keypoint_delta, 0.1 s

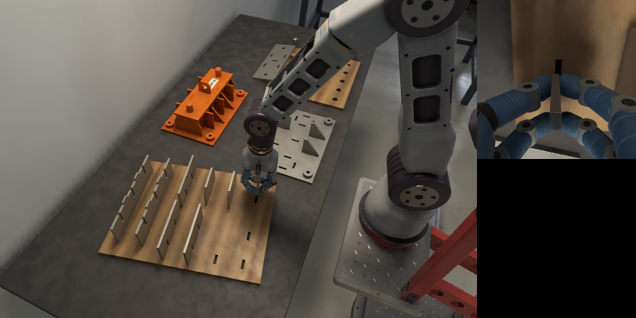R 51 778 586, 0 100 0, -99 0 11, 0, tips 18 -8 146, 18 8 146, -18 8 146, -18 -8 146. Base. Camera 840, 0 75 66, 100 0 0

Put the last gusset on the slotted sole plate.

R509488526500500503500500497t500522488i500470481m500469480r500532480 B500500500
